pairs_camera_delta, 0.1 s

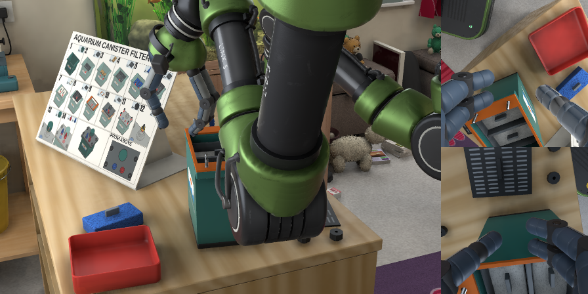R 111 -36 1254, 2 93 38, 12 37 -92, 23, tips 0 -21 146, 12 19 146, -12 20 147. L -63 -40 1028, 1 92 40, -93 -14 34, 40, tips 0 30 146, 12 -28 146, -12 -28 147. Base. Camera 672, -2 -92 -40

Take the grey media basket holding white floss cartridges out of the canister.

R: position x=-45 y=-20 z=-26 rotation rx=-1.2 ry=-0.9 rz=-0.4 grip=+1 thumb thumb_x=+0 thumb_y=+0 thumb_z=+0 index index_x=+0 index_y=+0 index_z=+0 middle middle_x=+0 middle_y=+0 middle_z=+0 | L: position x=+0 y=+0 z=+0 rotation rx=+0.0 ry=+0.0 rz=-0.1 grip=+1 thumb thumb_x=+0 thumb_y=+0 thumb_z=+0 index index_x=+0 index_y=-1 index_z=+0 middle middle_x=+0 middle_y=-1 middle_z=+0 | base forward=+0 left=+0 turn_left=+0.0
